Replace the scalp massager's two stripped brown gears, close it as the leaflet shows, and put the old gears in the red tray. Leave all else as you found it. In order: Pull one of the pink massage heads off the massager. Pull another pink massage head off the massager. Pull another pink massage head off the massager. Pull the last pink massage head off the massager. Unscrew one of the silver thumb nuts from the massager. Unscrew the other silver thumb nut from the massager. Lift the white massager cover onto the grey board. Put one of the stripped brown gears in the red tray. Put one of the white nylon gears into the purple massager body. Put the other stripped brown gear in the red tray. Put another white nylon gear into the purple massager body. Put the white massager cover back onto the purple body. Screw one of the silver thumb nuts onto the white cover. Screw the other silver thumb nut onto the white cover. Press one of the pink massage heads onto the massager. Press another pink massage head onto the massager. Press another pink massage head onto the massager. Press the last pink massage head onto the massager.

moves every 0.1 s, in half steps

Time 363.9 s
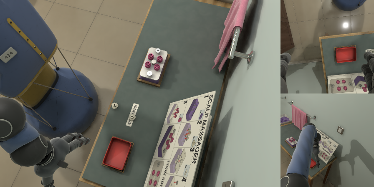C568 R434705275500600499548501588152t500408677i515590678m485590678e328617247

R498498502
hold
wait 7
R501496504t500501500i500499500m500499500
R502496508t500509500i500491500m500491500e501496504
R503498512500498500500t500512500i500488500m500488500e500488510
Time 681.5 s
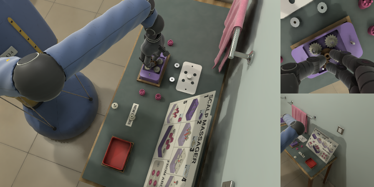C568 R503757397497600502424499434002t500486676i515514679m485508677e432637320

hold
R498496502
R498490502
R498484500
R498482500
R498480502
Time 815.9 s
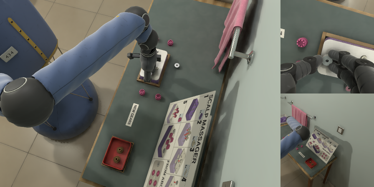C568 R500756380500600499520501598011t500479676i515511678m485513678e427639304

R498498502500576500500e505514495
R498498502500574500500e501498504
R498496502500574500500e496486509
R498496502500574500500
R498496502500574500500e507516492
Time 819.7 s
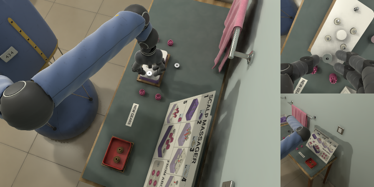C568 R499753380499600500599501512031t500473677i515526678m485526678e427640303

R501492504
R503490503500496500500
R505490505500482500500
R508488507500464500500
R512488508500446500500e499478525
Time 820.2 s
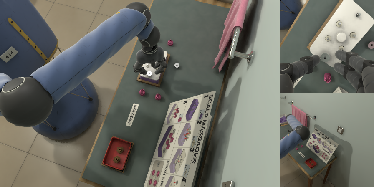C568 R501751380499600500595501530031t500473677i515526678m485526678e426638304

R516490509500434500500
R519494514500422498500
R521496514500414498500e501474543
R524496515500406500500
R524498517500402500500e501472553
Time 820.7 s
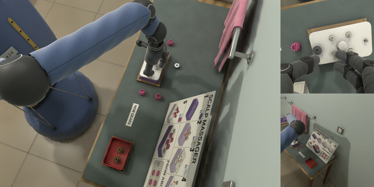C568 R507750383499600500547501588031t500473677i515526678m485526678e426630315

R526500517500400498500
R524500515500400498500e500472555
R526498515500400500500
R525498513500400500500
R524500515500400498500e498478556
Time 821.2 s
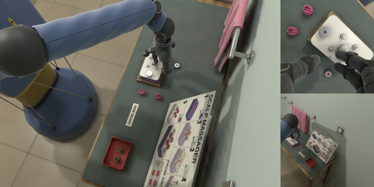C568 R514751387499600499467501594031t500473677i515526678m485526678e426623330

R526498515502400498500
R524498515502400500500e497480560
R523498513500400500500
R523498513500400498500
R524498515502402498500
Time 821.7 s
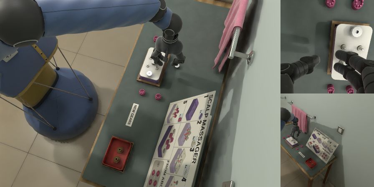C568 R521751391500600499402500521031t500473677i515526678m485526678e424617346

R523498513502408498500e504502538
R521500512500414498500e513514520
R519504510500416498500e520526500
R519504510502418500500e521530495
R519506510500416500500e519528502
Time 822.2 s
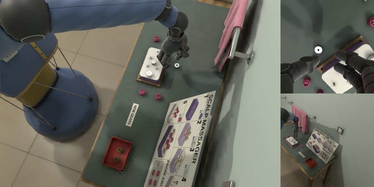C568 R527752394500600501416500446031t500473677i515526678m485526678e427620351

R517508513500416498500e520526506
R517510513500418498500e520526506
R516512509500428500500e519530504
R514518509500442500500e523536501
R512522508500466500500e521536495
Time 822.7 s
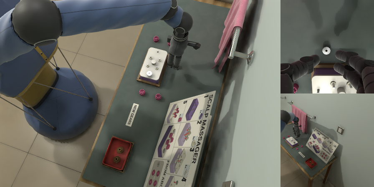C568 R531757396500600501465501406031t500473677i515526678m485526678e431626353

R507522505500486498500
R502522502e518530490
R500518502
R498516502e515530486
R498514500
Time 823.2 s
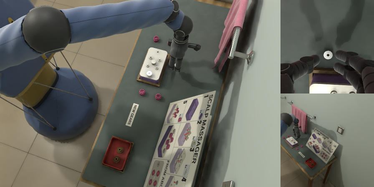C568 R532762397501600501468501405031t500473677i515526678m485526678e435632351

R498510500e513526487
R498506500
R498506502e514522489
R498502500
Re509518494
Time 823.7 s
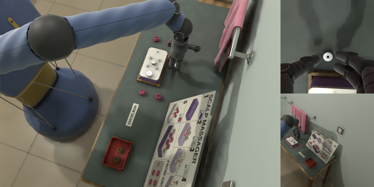C568 R532764397501600501468501405031t500473677i515526678m485526678e437636347

hold
hold
hold
R498502500
R498508500e511520494
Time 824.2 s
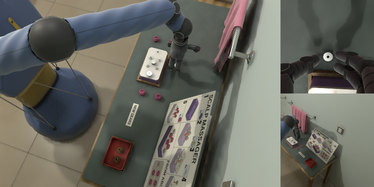C568 R532765397501600501468501405031t500473677i515526678m485526678e437637347

R498510500
R500512500e513528487
R498510500
R498510500e512530487
R498506500
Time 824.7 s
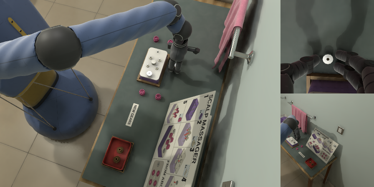C568 R532768397501600501468501405031t500473677i515526678m485526678e440642343

R498506500e510526490
R498502500
R498502500
hold
hold
R498498500
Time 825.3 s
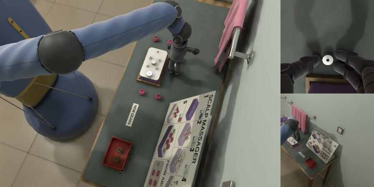C568 R532770397501600501468501405031t500473677i515526678m485526678e441645342

hold
Rt500504500i500496500m500496500
Rt500505500m500495500
Rt500505500i500496500m500495500
Rt500505500i500496500m500495500
Rt500505500i500496500m500495500
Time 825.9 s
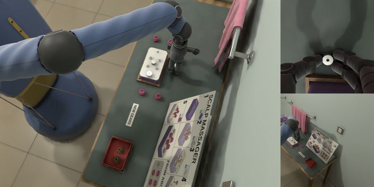C568 R532769397501600501468501405021t500478677i515522678m485521678e441645342

Rt500505500i500496500m500495500
Rt500505500i500496500m500495500
Rt500500499i500495500m500494500
Rt500499500i500501500m500494500
Rt500503499i500499499m500498499
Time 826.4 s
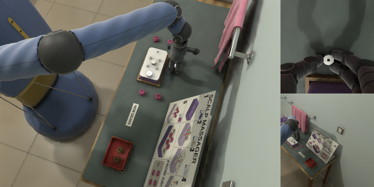C568 R532769396501600500468501405014t500481677i515519678m485515679e441645342

Rt500508498i500497499m500497498
Rt500511496i500493498m500495497
Rt500507497i500495498m500495498
Rt500506498i500495498
R498496500
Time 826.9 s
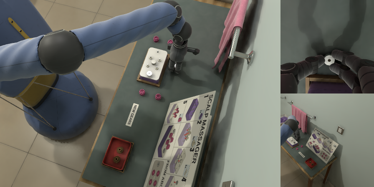C568 R532770397501600501468501405011t500483676i515518678m485516678e441645342

hold
R498494500
R498492500
R498492500
R498492500
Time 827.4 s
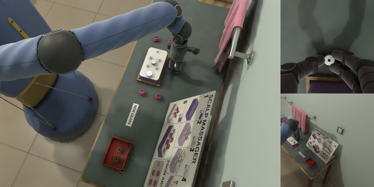C568 R532769397501600501468501405011t500483676i515518678m485516678e440644342

R500490502
R500486502
R498482500
R498478500
R498474500
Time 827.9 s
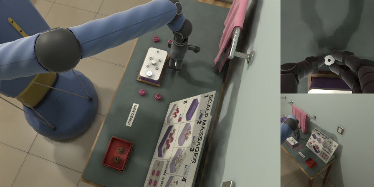C568 R532765397501600501468501405011t500483676i515518678m485516678e440643342

R498472500
R496468501
R496466501500498502500
R498466500500490502500
R498466500500478500500
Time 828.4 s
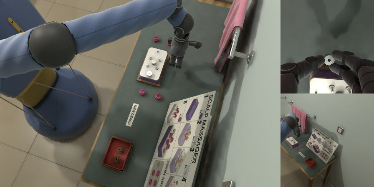C568 R532757397500600501473501404011t500483676i515518678m485516678e438638343

R493468504500470500500
R485468507500464500500
R478476513500462500500t500507497i500494498m500494498
R477482515500462500500t500508497i500493498
R473490516500462500500t500509497m500493498
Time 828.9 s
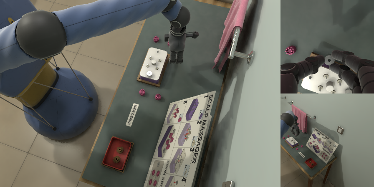C568 R528751399500600501506501400011t500484676i515518678m485516678e433630345

R471492517500462500500
R469494517500462500500t500508497
R469496517500462500500
R471496517502460500500
R471498517500460502500
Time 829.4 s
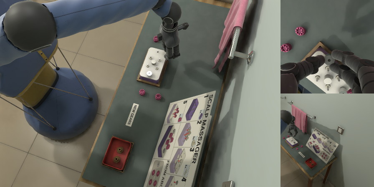C568 R520751403500600501541501409011t500484676i515518678m485515678e429623347

R471496517500462502500
R471496519500462500500
R471496519502462500500
R471496519502462500500
R471498517500466500500
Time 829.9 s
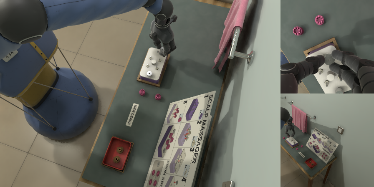C568 R513750408500600501570501429011t500484676i515518678m485515678e425617349

R472500514500470500500
R478502513500480502500
R484504510
R489508506
R493510504
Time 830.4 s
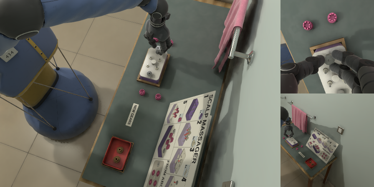C568 R509752410499600501578501437011t500484676i515518678m485515678e424615351

R496508501
R498504500
R500500500500500498500
hold
hold
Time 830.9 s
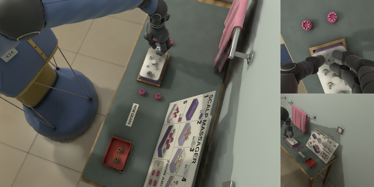C568 R509753410500600501578501437011t500484676i515518678m485515678e424616351

hold
R498498500
R498500500
hold
R498500500
R498502500
hold
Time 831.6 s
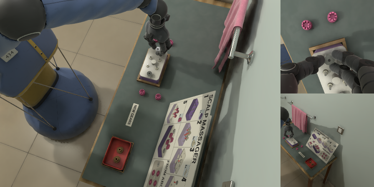C568 R509754410500600501578501437011t500484676i515518678m485515678e424616351

R498498500
hold
hold
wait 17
R498498500
hold
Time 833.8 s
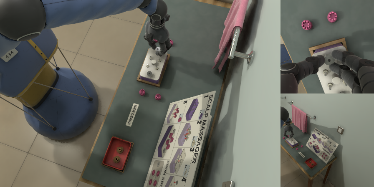C568 R509754410500600501578501437011t500484676i515518678m485515678e424616351

hold
R498500500
hold
R498502500
R498504500
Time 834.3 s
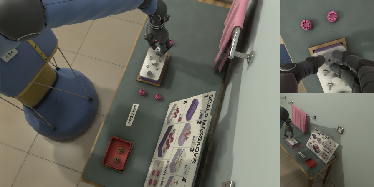C568 R509755410500600501578501437011t500484676i515518678m485515678e424616350

R496504501
hold
R498500500
hold
R498502502
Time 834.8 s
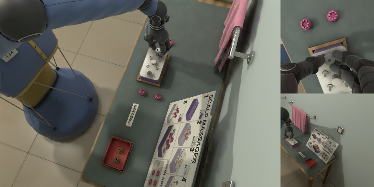C568 R508756410500600501578501437011t500484676i515518678m485515678e425617350

hold
R498502500
hold
Rt500505498i500495498m500495497
R498498500t500506498i500494498m500494497
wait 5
R498498502500520500500
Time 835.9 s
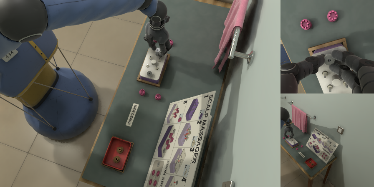C568 R508756410500600501578501437011t500483677i515518678m485515678e425617350

R498498502500546500500
R499498504500574500500
R501498504500596500500t500508497i500493498
R500498502500606500500m500493498
R500498502500606500500
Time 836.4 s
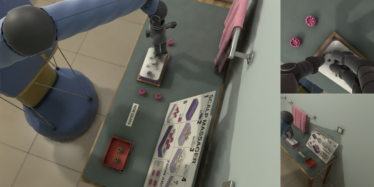C568 R509756411500600501529501404011t500483677i515518678m485515678e429625343

R502498502500606500500
R502498500500608500500
R502498500498608500500
R500498500498606500500
R500498498500606500500e518542482
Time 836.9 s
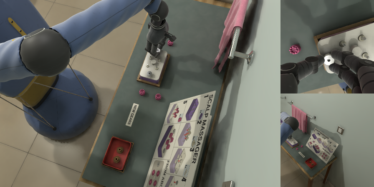C568 R510756411501600501436501423011t500483677i515517678m485515678e435636335

R500498498500606500500
R499498496500608500500
R497498497500606500500
R497498497500604500500
R497498497498602502500e514536491
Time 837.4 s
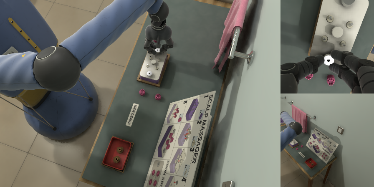C568 R511756410501600500402501519011t500483677i515517678m485514678e439647329

R497498497498602502500
R495498497498602500500
R495500497500602500500
R493498497500602500500e510534488
R493498497500598500500
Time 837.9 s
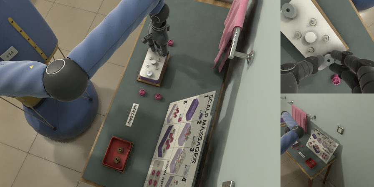C568 R511756409500600500457501590011t500483677i515517678m485515678e442656326

R494498499500592500500e500498500
R494500499500588500500
R492498502498586500500e502510500
R494500501500586502500e498498502
R494500501500590502500e498492502
